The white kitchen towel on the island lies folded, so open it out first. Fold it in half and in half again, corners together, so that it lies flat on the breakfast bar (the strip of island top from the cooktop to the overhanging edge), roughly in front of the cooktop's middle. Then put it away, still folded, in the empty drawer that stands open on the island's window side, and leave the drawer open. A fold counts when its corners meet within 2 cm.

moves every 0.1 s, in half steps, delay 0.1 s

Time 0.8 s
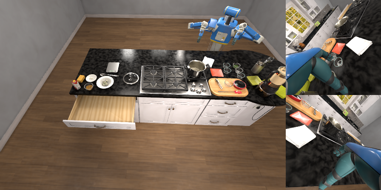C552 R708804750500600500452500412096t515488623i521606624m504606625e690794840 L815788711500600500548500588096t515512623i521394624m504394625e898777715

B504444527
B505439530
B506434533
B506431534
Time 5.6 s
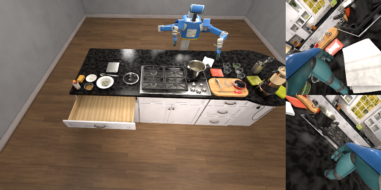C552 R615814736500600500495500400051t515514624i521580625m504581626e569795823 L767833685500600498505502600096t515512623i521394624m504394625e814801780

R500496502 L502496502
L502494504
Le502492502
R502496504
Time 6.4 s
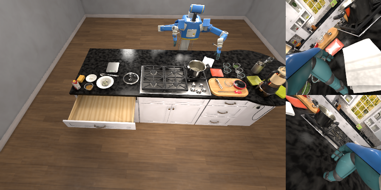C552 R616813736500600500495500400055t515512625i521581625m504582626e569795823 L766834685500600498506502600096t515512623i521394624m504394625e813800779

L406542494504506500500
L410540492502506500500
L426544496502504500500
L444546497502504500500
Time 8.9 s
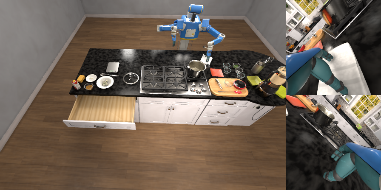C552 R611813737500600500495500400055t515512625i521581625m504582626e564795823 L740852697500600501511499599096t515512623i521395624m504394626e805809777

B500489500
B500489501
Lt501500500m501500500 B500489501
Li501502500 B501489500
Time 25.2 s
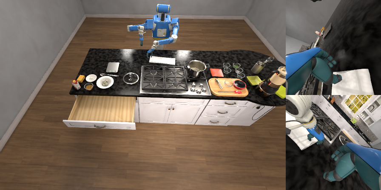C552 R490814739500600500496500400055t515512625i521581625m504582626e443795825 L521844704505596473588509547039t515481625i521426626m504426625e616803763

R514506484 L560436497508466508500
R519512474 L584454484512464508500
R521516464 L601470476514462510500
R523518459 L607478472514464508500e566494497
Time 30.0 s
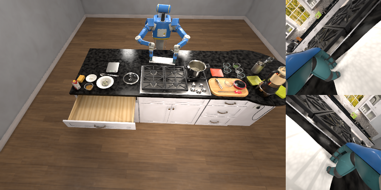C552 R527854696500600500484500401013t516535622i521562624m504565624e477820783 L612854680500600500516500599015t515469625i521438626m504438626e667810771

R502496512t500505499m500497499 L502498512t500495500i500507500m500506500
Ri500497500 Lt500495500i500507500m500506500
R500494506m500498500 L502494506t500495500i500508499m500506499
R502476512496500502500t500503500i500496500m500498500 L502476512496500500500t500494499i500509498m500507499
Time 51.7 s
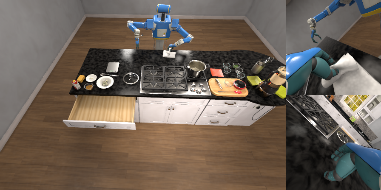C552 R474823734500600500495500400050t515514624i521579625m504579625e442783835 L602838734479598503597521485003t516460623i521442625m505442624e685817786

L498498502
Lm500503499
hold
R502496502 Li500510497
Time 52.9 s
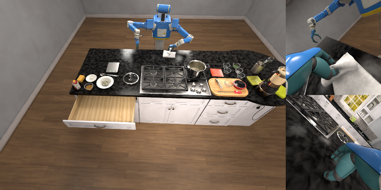C552 R474824734500600500495500400050t515514624i521579625m504579625e442783835 L602839733480598503597521485002t516461623i522443625m504443624e685817786

L530526499502500512500
L546544497502500518500
L554550495502500522500
L546540495502500516500t500490497i499508497m500502499
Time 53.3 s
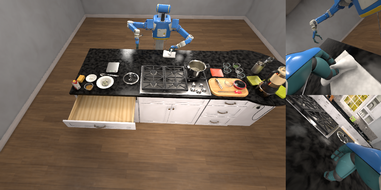C552 R474824734500600500495500400050t515514624i521579625m504579625e442783835 L609846733470595504594530486002t516461623i522443625m504443624e688823792

L532520497t500498499i499502499m500499500
L522504500500500502500t499512501i500490500m500489501
L520498498t499517501i500486500m500486501
L528498491500500492500t499515501i500487500
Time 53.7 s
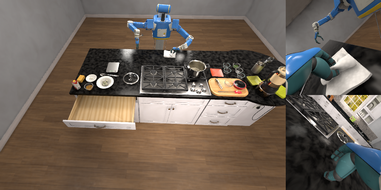C552 R474824734500600500495500400050t515514624i521579625m504579625e442783835 L614849732466594505593534486020t515470624i521435625m504434625e689825794

L540498481498500478500t500509501m500494500
L551498471495500468500
L555498467493500462500
L553492467493500464500
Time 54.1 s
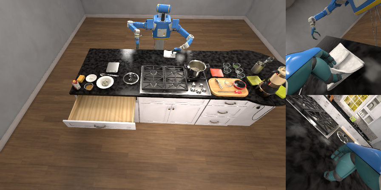C552 R474824734500600500495500400050t515514624i521579625m504579625e442783835 L624849727483599503597517485036t515479625i521428625m504428625e689819791

L547480471495500468500
L528458481497500476500t500499500e494454478
L504434494e494456480
L468426509498500492500e490460478
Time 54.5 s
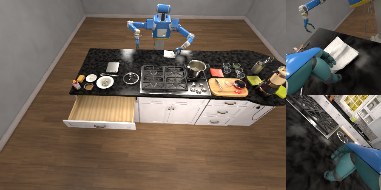C552 R474824733500600500495500400050t515514624i521579625m504579625e442783835 L630843722500600501599500485035t515478625i521428625m504428625e688811787

L434438521498500490500
L407456528498500486500
L391468532498500484500
L383474535498500484500
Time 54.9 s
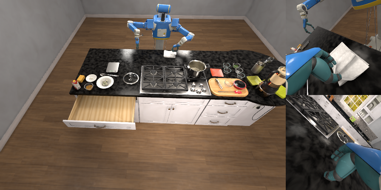C552 R474824734500600500495500400050t515514624i521579625m504579625e442783835 L615833726508600499599492485035t515478625i521428625m504428625e682806781

L381476537498500484500t500501500
L405480530498500488500
L448488519498500492500
hold
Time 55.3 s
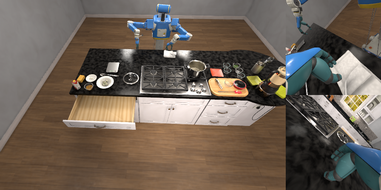C552 R474824733500600500495500400050t515514624i521579625m504579625e442783835 L596830731518598498597482486036t515479625i521428625m504428625e673803773

hold
hold
hold
hold
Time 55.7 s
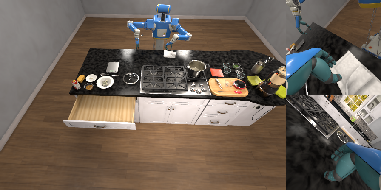C552 R474824734500600500495500400050t515514624i521579625m504579625e442783835 L597830732518598498597482486036t515479625i521428625m504428625e673803773

L502512494500500504500t500497499
L502528486500500508500t501493499i500503500m500502500
L504540482502500508500t500495500i500504500m500505500
L504540482502500508500t500491500i500509500m500511500
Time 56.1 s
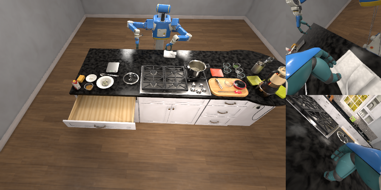C552 R474824734500600500495500400050t515514624i521579625m504579625e442783835 L596835729514599498598486485028t516474624i521431625m504430625e673807774

L504540484500500508500t499500500i500500501m500501500
L504542486500500508500t500494499i500503499m500501499
L508546490500500506500t500497500i500505500m500505500e504522508
L516550496i500505500m500505500
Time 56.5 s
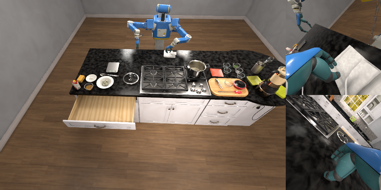C552 R474824734500600500495500400050t515514624i521579625m504579625e442783835 L597843726509600499598491485018t515468624i521436625m504436625e673812775

L532540501t500498500i500503500m500504500
L544524507
L556508511t500493498i500505499m500502499
L562502515t500499500i500501500m500501500
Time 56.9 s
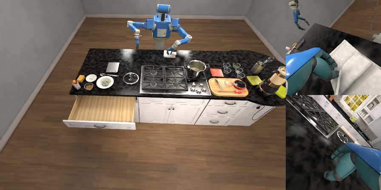C552 R474824733500600500495500400050t515514624i521579625m504579625e442783835 L604850727509600499599491485011t515465624i521440625m504440625e678814779

L562500519t500495498i500504499m500502499
L562500521t500502502i500500501m500500501
L561500525t500499500i500501500m500501500
L559498529t501493498i500505498m500503499
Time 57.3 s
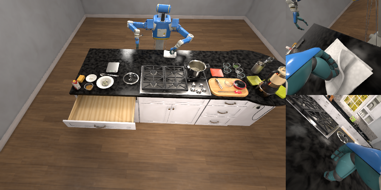C552 R474824734500600500495500400050t515514624i521579625m504579625e442783835 L616850730509600499599491485008t515464624i521442625m504441625e686814786

L559498531t500502500i500499500m499500500
L561498527m500499500
L564498521m500498501
L568494517e533482537
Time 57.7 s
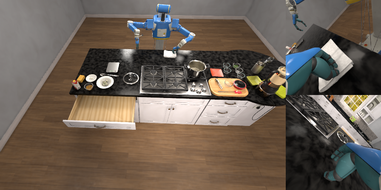C552 R474824734500600500495500400050t515514624i521579625m504579625e442783835 L628850735509600499599491485009t515465624i521441625m504441625e694812794

L556478509t500501501e525476525
L538458503500500500500t500502500i500498500m500498500
L498438496t500502500
L460430493500500498500t500505500i500495500m500495500
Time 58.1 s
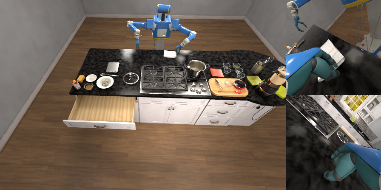C552 R474823734500600500495500400050t515514624i521579625m504579625e442783835 L635844736508600499599491485013t515467624i521439625m504439625e697808797

L422440490500500494500
L398458490500500492500t500506500i500494500m500494500
L384470491498500492500t500505500i500495500m500495500
L382472491498500494500t500506500i500495500m500495500
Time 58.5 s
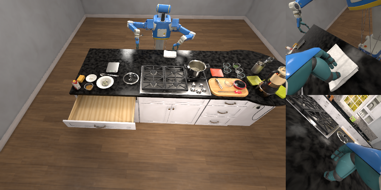C552 R474824733500600500495500400050t515514624i521579625m504579625e442783835 L618835733513599499598487485025t515473624i521433625m504433625e687806785

L382472491498500494500t500506500i500495500m500495500
L392472492498500494500t500504500e423480440
L428480496498500496500
hold
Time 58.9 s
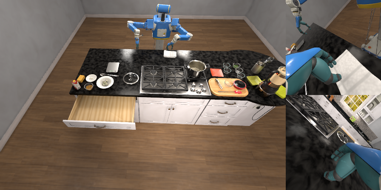C552 R474824733500600500495500400050t515514624i521579625m504579625e442783835 L597830731517598498597482485035t515478624i521428625m504428625e673803774

hold
hold
hold
hold
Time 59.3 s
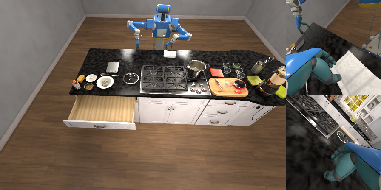C552 R474824734500600500495500400050t515514624i521579625m504579625e442783835 L597830731517598497597483486035t515478624i521428625m504428625e673803773

L476522507500500498500i500499500
L452548509500498496500t500501500m500499500
L438566513500498494500
L440564511
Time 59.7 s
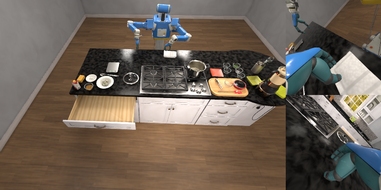C552 R474824734500600500495500400050t515514624i521579625m504579625e442783835 L590838732520598498597480486037t515479624i521427625m504427625e668806771

L454562511498500498500
L470560509498500498500
L486556506
L496550502
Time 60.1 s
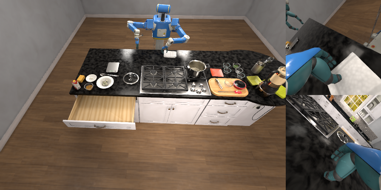C552 R474824734500600500495500400050t515514624i521579625m504579625e442783835 L582850734522598497597478487037t515479624i521427625m504427625e664812770

L502532502
Lt500497500i500503500m500504500
L504498502500500498500t501496500i500502500m500501500
L506498502500500496500i500503500m500504500
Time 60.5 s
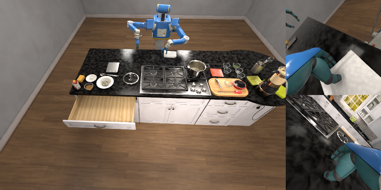C552 R474824734500600500495500400050t515514624i521579625m504579625e442783835 L582854734522598497597478487034t515478624i521429625m504429625e664814771

L506498500500500496500t501496500i500504500m500505500
L506498500498500496500t500496500
L508498500498500494500i500504500m500505500
L508498502500500494500t500491500i500509500m500505500
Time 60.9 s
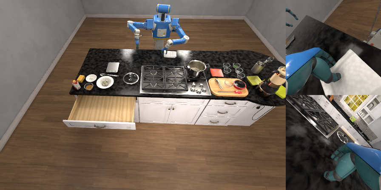C552 R474824734500600500495500400050t515514624i521579625m504579625e442783835 L583854733525597496596474487025t515474624i521433625m504434625e663813770

L508498502500500494500t500491500i500504500m500505500
L508500502500500494500t500496500i500505500m500505500
L508500502498500494500t500495500i500505500m500505500
L506498502t500494500m500505500
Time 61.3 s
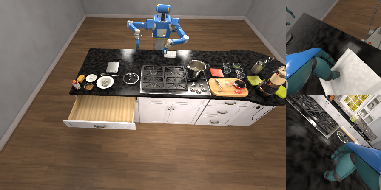C552 R474824734500600500495500400050t515514624i521579625m504579625e442783835 L585854733529595496595470487014t515468625i521440625m504440626e663812770

L506498502500500498500i500505500m500506500
Lt500492499i500506499m500506499
Lt500497499i500507500m500507499
Li500507500m500507499
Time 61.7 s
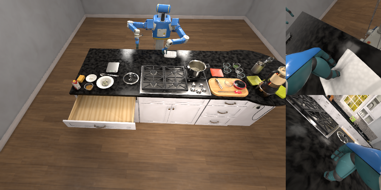C552 R474824734500600500495500400050t515514624i521579625m504579625e442783835 L585854733530595496594469487010t515468626i522443626m504444626e663812770

Li500508499m500502499
Lt501491498i499505498m500503498
Lt501486497i499507498m501504498
Lt502482496i499508497m501506498
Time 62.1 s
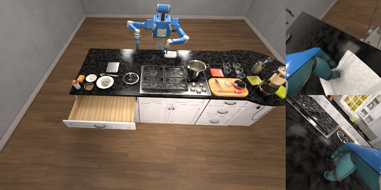C552 R474824734500600500495500400050t515514624i521579625m504579625e442783835 L585854733530595496594469487008t514470626i521449626m504446626e663812770

Lt502481495i499508497
Li499509496m500506497
L512480500500500506500t502482495i499510496
L524452497502500512500
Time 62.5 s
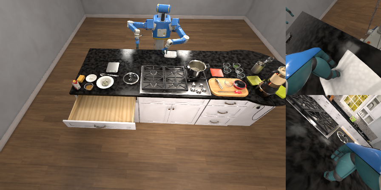C552 R474824734500600500495500400050t515514624i521579625m504579625e442783835 L585853733530595496595470487007t515468626i521447626m504446626e663811770

L534430497502500518500
L538422497502500522500e542476517
L542420497502498522500
L546418495502494520500
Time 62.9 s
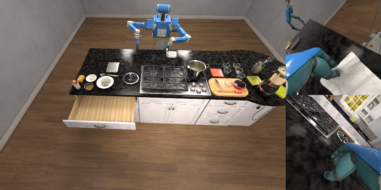C552 R474824734500600500495500400050t515514624i521579625m504579625e442783835 L592840732517599498598483487006t515468626i521447626m504446626e671807773

L550414495500490518500
L556410495500486518500
L560408495500486516500
L564408495502484516500
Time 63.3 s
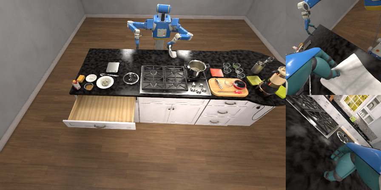C552 R474824734500600500495500400050t515514624i521579625m504579625e442783835 L601823731505600499600495495006t514467626i522447626m504446626e680803778

R504494504 L560410495500484516500
R504492504 L554416497500484518500
R508488508 L540428501500482516500
R510484510 L530438503500476512500
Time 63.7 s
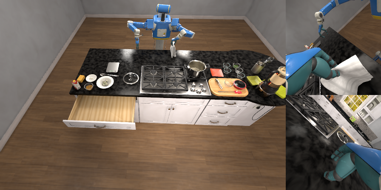C552 R475823734500600500495500400050t515514624i521579625m504579625e442783835 L611807730494600499600506506006t514467626i522447626m504445626e686798783

R512478512 L518446506498468508500e527470523
R512474514 L510454508498464504500
R514472516 L506458510498460502500
R516470516 L502462512498460502500
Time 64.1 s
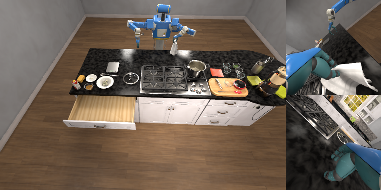C552 R477819736500600500495500400050t515514624i521579625m504579625e442781836 L613798731491600497595510528006t513467625i522447626m504445626e691793788

R518470516 L498464512498458502500
R518470516 L496468512498460502500
R518470518 L494470514498460502500
R518468518 L494470514496460502500
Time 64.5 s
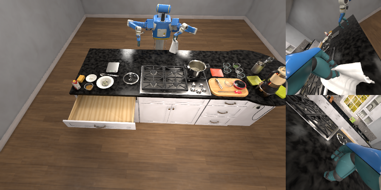C552 R481814739500600500495500400050t515514624i521579625m504579625e443779836 L613792733491599493584511553006t512467625i522447626m504445626e694787792

R518468518 L492470514496458502500
R518468518 L492470512498458504500
R518468518 L492470512498460504500
R518468516 L492470512498460502500
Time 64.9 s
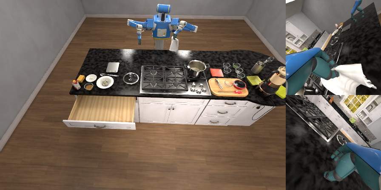C552 R484808742500600500495500400050t515514624i521579625m504579625e443777837 L611787734492599489566514574006t512467625i522448626m504445626e695782794

R518468516 L492470514498460502500
R520468518 L492470514498458502500
R518468518 L494470514498458502500
R518468518 L492470514498458502500
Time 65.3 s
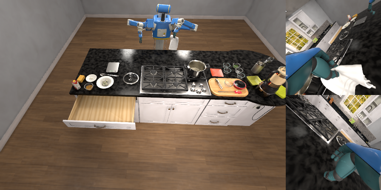C552 R488802744500600500495500400050t515514624i521579625m504579625e443776836 L610782737494599486543515589006t511467625i522448626m504445626e692776793

R518468518 L492470512498460502500
R518468518 L492470512498460500500t505484495
R518468518 L492470512498460500500
R518468516 L492470514498458502500
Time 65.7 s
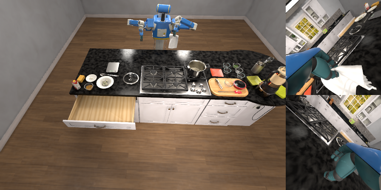C552 R491796747500600500495500400050t515514624i521579625m504579625e444776834 L608776738498599483517517597006t510467625i521448626m504445626e687770789

R514476514 L494476510498470502500
hold
L502496502500496500500
hold
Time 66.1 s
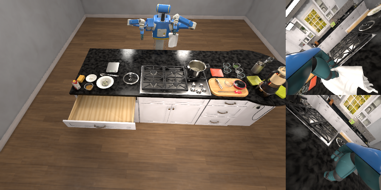C552 R492794749500600500495500400050t515514624i521579625m504579625e444776833 L607773739499598483504517598006t510467625i521449626m504445626e683766786

hold
L502496504
hold
hold
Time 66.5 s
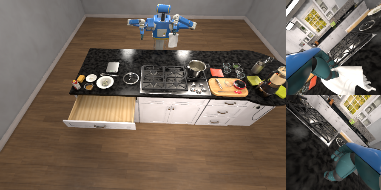C552 R493794749500600500495500400050t515514624i521579625m504579625e444776833 L607773739499598483504517598006t510467625i521449626m504445626e683766786

hold
R502496502
hold
L502498502
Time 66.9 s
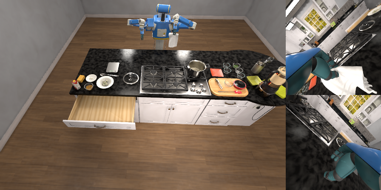C552 R493794749500600500495500400050t515514624i521579625m504579625e444776833 L607773739499598483504517598006t510467625i521449626m504445626e683766786

hold
hold
hold
hold
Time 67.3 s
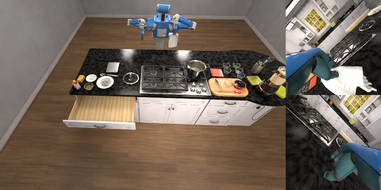C552 R493794749500600500495500400050t515514624i521579625m504579625e444776833 L607774739499598483504517598006t510467625i521449626m504445626e683766786

hold
hold
hold
hold
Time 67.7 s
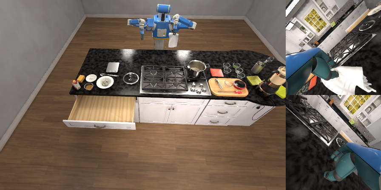C552 R493794749500600500495500400050t515514624i521579625m504579625e444776833 L607774739499598483504517598006t510467625i521449626m504445626e683766786

hold
hold
hold
hold
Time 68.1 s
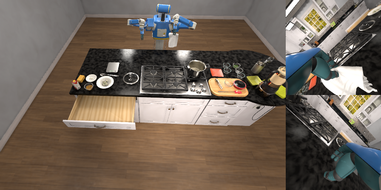C552 R493794749500600500495500400050t515514624i521579625m504579625e444776833 L607774739499598483504517598006t510467625i521449626m504445626e683766786

hold
hold
hold
hold
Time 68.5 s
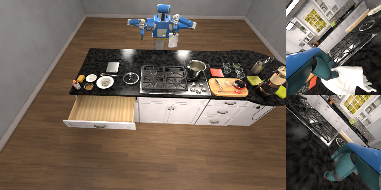C552 R493794749500600500495500400050t515514624i521579625m504579625e444776833 L607774739499598483504517598006t510467625i521449626m504445626e683766786

hold
hold
hold
hold
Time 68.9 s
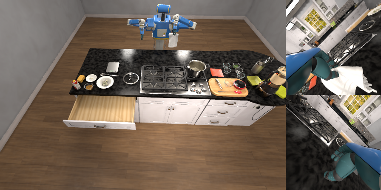C552 R493794749500600500495500400050t515514624i521579625m504579625e444776833 L607774739499598483504517598006t510467625i521449626m504445626e683766786

hold
hold
hold
hold
